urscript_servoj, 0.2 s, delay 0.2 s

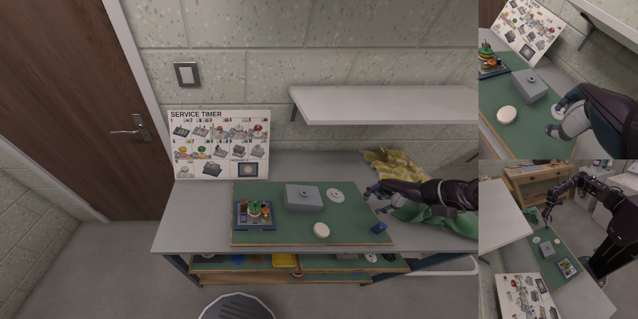R joints 114 82 -121 108 106 -46 -6, 447 -296 169, -9 18 -98, 88 47 1, 17, tips 13 19 105, 13 60 106, 6 36 62, -8 34 55, -18 33 50. Torso joints 709. Base. Camera 129 16 574, 70 17 -70, 23 -97 0
servoj([1.9926, 1.4363, -2.1041, 1.8902, 1.8460, -0.8083, -0.0995])
rq_move(201)
set_thumb([0.013, 0.019, 0.105])
set_index([0.013, 0.060, 0.106])
set_middle([0.006, 0.036, 0.062])
set_ring([-0.008, 0.034, 0.055])
set_little([-0.018, 0.033, 0.050])
set_torso([0.709])
set_base([0.000, 0.000, 0.0000])

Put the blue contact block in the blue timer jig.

servoj([1.7860, 1.3984, -2.0817, 1.5816, 2.1581, -0.8338, -0.9827])
set_thumb([0.013, 0.018, 0.105])
set_index([0.013, 0.059, 0.106])
set_little([-0.017, 0.033, 0.049])
set_base([0.000, 0.000, -0.0001])
